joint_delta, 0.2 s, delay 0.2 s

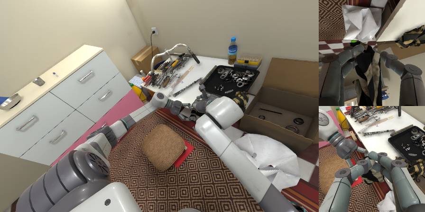R joints 62 -14 -67 85 13 -56 103, 619 344 647, 40 71 -58, 88 -47 3, 0, tips 0 -4 145, 12 2 147, -12 6 145. L joints 26 56 -14 70 -65 61 -28, 620 430 454, 34 -66 -66, 94 24 25, 31, tips 0 25 146, 12 -23 147, -12 -23 147. Torso joints 22. Camera 320 71 1123, 26 65 -71, 66 -66 -36

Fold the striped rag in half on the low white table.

Rt500519489i500482490m500488494 L500500500500500500500489t500494500i500505500m500506500
